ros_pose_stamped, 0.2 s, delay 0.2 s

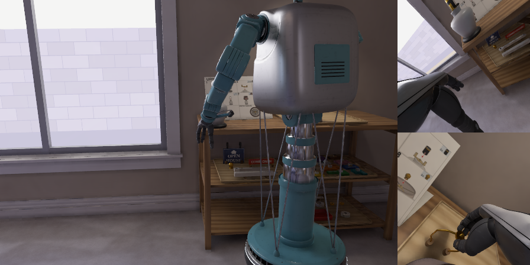R 508 -392 887, 0 0 -100, 87 -49 0, 18, tips 15 29 124, 24 62 125, 7 62 125. L 191 375 739, 0 0 -100, -100 0 0, 96, tips 15 12 123, 21 -106 124, 4 -106 125. Base. Camera -1048 944 1097, 90 -39 -22, -40 -92 -2
right_pose: {position: {x: 0.5079, y: -0.3919, z: 0.8871}, orientation: {x: -0.863, y: -0.506, z: 0.001, w: 0.000}}
right_gripper: {position: 0.0178}
right_thumb: {thumb_x: 0.0153, thumb_y: 0.0294, thumb_z: 0.1241}
right_index: {index_x: 0.0236, index_y: 0.0622, index_z: 0.1253}
right_middle: {middle_x: 0.0066, middle_y: 0.0620, middle_z: 0.1252}
left_pose: {position: {x: 0.1910, y: 0.3749, z: 0.7393}, orientation: {x: 0.709, y: -0.706, z: -0.001, w: 0.002}}
left_gripper: {position: 0.0960}
left_thumb: {thumb_x: 0.0152, thumb_y: 0.0120, thumb_z: 0.1231}
left_index: {index_x: 0.0212, index_y: -0.1057, index_z: 0.1242}
left_middle: {middle_x: 0.0041, middle_y: -0.1062, middle_z: 0.1253}
base: {forward: 0.0000, left: 0.0000, turn_left: 0.000}

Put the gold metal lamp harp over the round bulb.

right_pose: {position: {x: 0.5081, y: -0.3920, z: 0.9091}, orientation: {x: -0.863, y: -0.506, z: 0.001, w: 0.000}}
right_gripper: {position: 0.0031}
right_thumb: {thumb_x: 0.0161, thumb_y: 0.0359, thumb_z: 0.1225}
right_index: {index_x: 0.0230, index_y: 0.0584, index_z: 0.1244}
right_middle: {middle_x: 0.0066, middle_y: 0.0593, middle_z: 0.1245}
left_pose: {position: {x: 0.1908, y: 0.3748, z: 0.7393}, orientation: {x: 0.709, y: -0.706, z: -0.001, w: 0.002}}
